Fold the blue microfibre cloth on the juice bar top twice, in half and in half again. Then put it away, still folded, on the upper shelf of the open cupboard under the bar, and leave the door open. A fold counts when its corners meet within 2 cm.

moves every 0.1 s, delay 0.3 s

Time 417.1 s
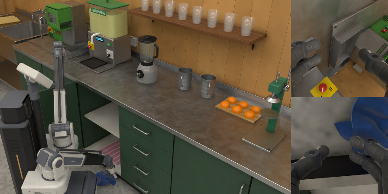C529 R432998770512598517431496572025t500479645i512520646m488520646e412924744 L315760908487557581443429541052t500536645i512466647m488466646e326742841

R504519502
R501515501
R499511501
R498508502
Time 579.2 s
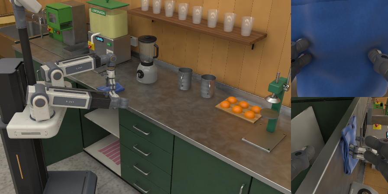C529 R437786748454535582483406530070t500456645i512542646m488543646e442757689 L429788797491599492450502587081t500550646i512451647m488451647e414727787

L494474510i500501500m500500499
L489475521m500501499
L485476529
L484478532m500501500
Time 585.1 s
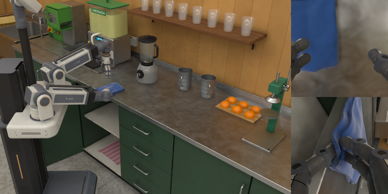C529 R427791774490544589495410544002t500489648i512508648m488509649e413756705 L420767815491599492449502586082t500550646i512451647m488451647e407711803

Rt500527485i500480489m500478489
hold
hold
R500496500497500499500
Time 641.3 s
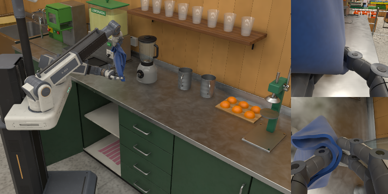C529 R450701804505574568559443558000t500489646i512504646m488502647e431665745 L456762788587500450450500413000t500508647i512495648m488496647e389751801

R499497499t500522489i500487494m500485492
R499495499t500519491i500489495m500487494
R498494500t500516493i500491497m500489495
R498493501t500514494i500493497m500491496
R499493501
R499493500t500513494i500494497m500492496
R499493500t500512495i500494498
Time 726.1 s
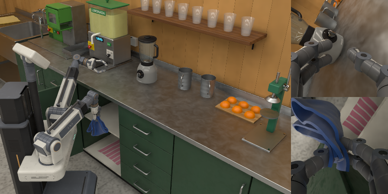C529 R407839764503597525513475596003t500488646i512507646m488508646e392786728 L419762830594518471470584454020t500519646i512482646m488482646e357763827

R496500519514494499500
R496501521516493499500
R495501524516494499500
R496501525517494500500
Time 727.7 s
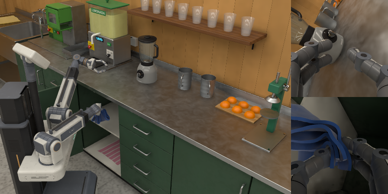C529 R407841804501549587501413549003t500489646i512508647m488509647e393811730 L419762830594518471470584454020t500519646i512482646m488482646e357763827

R524499531509508499500
R527499533508509498500
R529499533507509498500
R528499531506508499500
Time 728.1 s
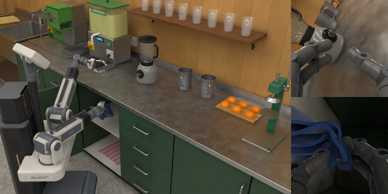C529 R415841818511533594504406533002t500490646i512509647m488510647e395819739 L419762830594518471470584454020t500519646i512482646m488482646e357763827

R527499529505507499500
R525499526504506499500
R523498524503504499500
R522498523502503499500
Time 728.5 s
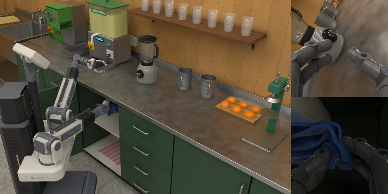C529 R427841832523524594506403523002t500490645i512509647m488510647e400824752 L419762831594518471470584454020t500519646i512482646m488482646e357763827

R522498522502502499500
R520498520502502500500t500523488
R517498516501502500500
R512498512
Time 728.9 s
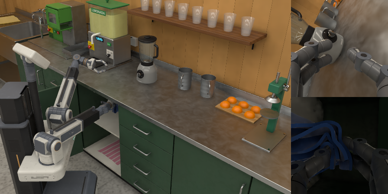C529 R438841844530519593506402518002t500490645i512509647m488510647e409826766 L419762830594518471470584454020t500519646i512482646m488482646e357763827

R508498507
R504498503501501500500
hold
hold
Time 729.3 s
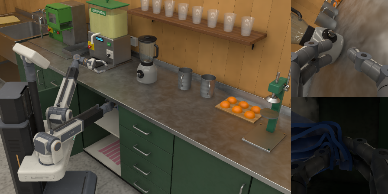C529 R445841851532518593506402517002t500490645i512509647m488510647e413827772 L419762830594518471470584454020t500519646i512482646m488482646e357763827

hold
hold
hold
hold
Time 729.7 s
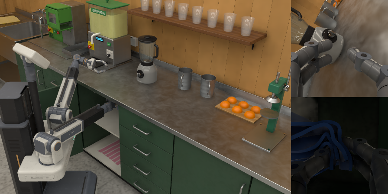C529 R446841852532518593506402516002t500490645i512509647m488510647e413827773 L419762830594518471470584454020t500519646i512482646m488482646e357763827

hold
hold
hold
hold
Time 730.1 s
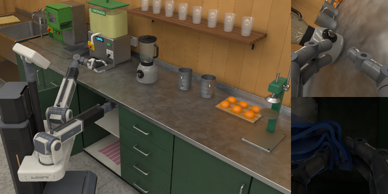C529 R446841852532518593506402516002t500490645i512509647m488510647e413827773 L419762830594518471470584454020t500519646i512482646m488482646e357763827

R500499504501499499500
R500500509
R502502515
R503503517
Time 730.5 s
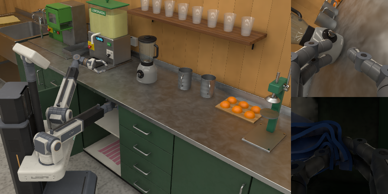C529 R446841852532517593506402516002t500490645i512509647m488510647e414827773 L419762830594518471470584454020t500519646i512482646m488482646e357763827

R503505515
R501505511500500500500
R500506506499500500500
R500507501498500501500
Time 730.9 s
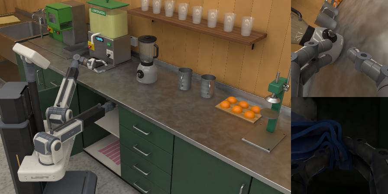C529 R447843857532517593505401516002t500490645i512509647m488510647e415829778 L419762831594518471470584454020t500519646i512482646m488482646e357763827

R499507497498500501500
R498506493498500501500
R496506489497500501500
R495506485497500501500
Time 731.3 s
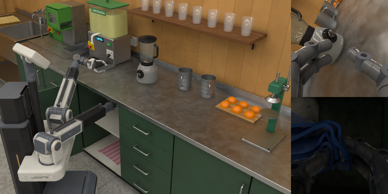C529 R447847860531519593506402518002t500490645i512508647m488510647e416831781 L419762830594518471470584454020t500519646i512482646m488482646e357763827

R494506484497500501500
R494507483497500501500
R495507483497500501500
R495507483496500501500
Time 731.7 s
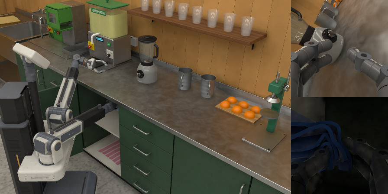C529 R446849856531523592507403521002t500490645i512508647m488510647e414831778 L419762830594518471470584454020t500519646i512482646m488482646e357763827

R494508483496500501500
R494508483496499502500
R495509483496499502500
R495510482496499501500
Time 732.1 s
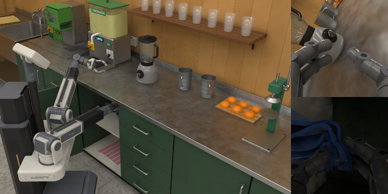C529 R443853850531528591508404526002t500490645i512508647m488510647e412832772 L419762830594518471470584454020t500519646i512482646m488482646e357763827

R494513481496499501500
R493515480496499502500
R493517480496499502500
R493517481496499501500
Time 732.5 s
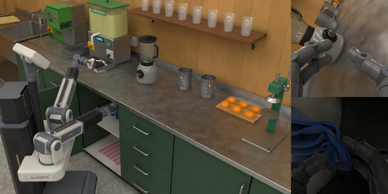C529 R440858841529534589510406533002t500489646i512508647m488510647e410833764 L419762830594518471470584454020t500519646i512482646m488482646e357763827

R495513484496499501500
R497509489497500501500
R498505494
hold
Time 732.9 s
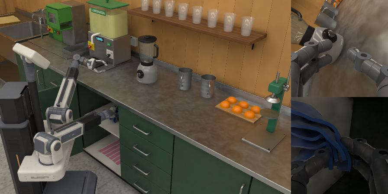C529 R438866833527540588511408538002t500489646i512508647m488510647e408836758 L419762830594518471470584454020t500519646i512482646m488482646e357763827

hold
hold
hold
hold
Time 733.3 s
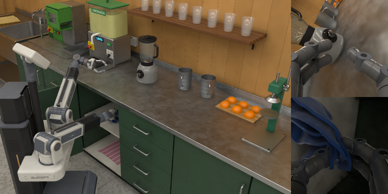C529 R437868831527542587512409540002t500489646i512508647m488510647e408837757 L419762831594518471470584454020t500519646i512482646m488482646e357763827

R501498499
hold
R500498499
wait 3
R499502496499500500500
R497506492498500501500
R496511488498500501500
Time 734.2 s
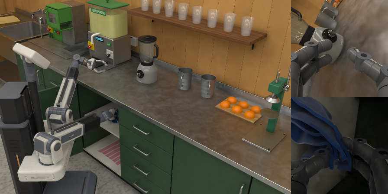C529 R437868831527542587512409540002t500489646i512508647m488510647e408837757 L419762831594518471470584454020t500519646i512482646m488482646e357763827

R496515485498500501500
R496516484497500501500
R496515486
R497512490498500500500
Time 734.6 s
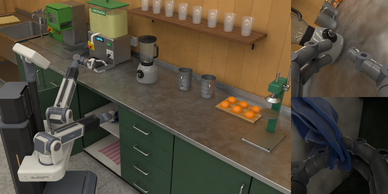C529 R436873827526545586513411543002t500489646i512508647m488509647e407839753 L419762831594518471470584454020t500519646i512482646m488482646e357763827

R497510492498500501500
R497510493498500501500
R498509494
R499508495499500500500
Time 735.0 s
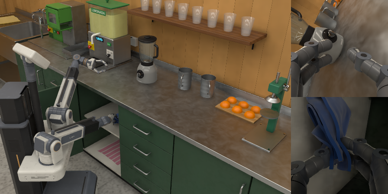C529 R434879822525548584514412546002t500489646i512508647m488509647e406843750 L419762831594518471470584454020t500519646i512482646m488482646e357763827

R499507495498500500500
R499505496
R499503497
hold
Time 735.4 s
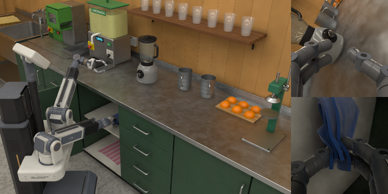C529 R434883820525549583514413547002t500489646i512508647m488509647e405845749 L419762831594518471470584454020t500519646i512482646m488482646e357763827

hold
hold
R500496502
R500492505
R500488508501500501500
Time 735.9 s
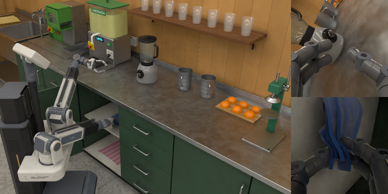C529 R433884819525550583514413548002t500489646i512508647m488509647e405846748 L419762831594518471470584454020t500519646i512482646m488482646e357763827

R501484510501500500500
R501481513502500500500
R501480514
R501481513501500499500
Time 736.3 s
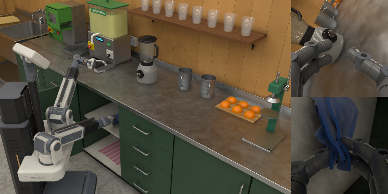C529 R434880823525549583515413547002t500489646i512508647m488509647e405843751 L419762831594518471470584454020t500519646i512482646m488482646e357763827

R501483512501500499500
R501487509
R501490506501500500500
R500494502
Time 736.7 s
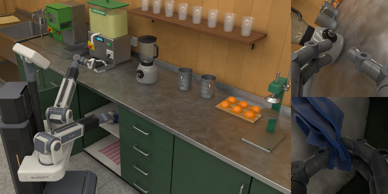C529 R434873829525548584514412546002t500489646i512508647m488509647e406838756 L419762831594518471470584454020t500519646i512482646m488482646e357763827

R500497500501500500500
hold
R500499499
hold
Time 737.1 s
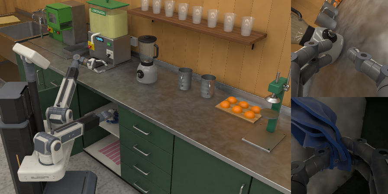C529 R434870830525547585514412545002t500489646i512508647m488509647e406836757 L419762831594518471470584454020t500519646i512482646m488482646e357763827

hold
R500499497500501500500
R501500494
R502500491500501500500
R504500488500502500500
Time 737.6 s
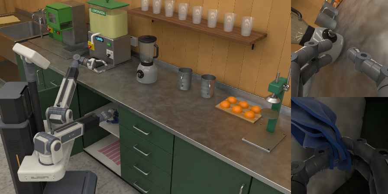C529 R435871830525547585514412545002t500489646i512508647m488509647e406836757 L419762831594518471470584454020t500519646i512482646m488482646e357763827

R505500486500502500500
R505500485500502500500
R505500485500503500500
R505501486500503500500
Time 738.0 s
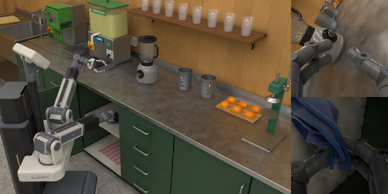C529 R436871826528547584515412545002t500489646i512508647m488509647e406837753 L419762831594518471470584454020t500519646i512482646m488482646e357763827

R504502488500502500500
R504503489500502500500
R504505490500502500500
R503506490499502500500
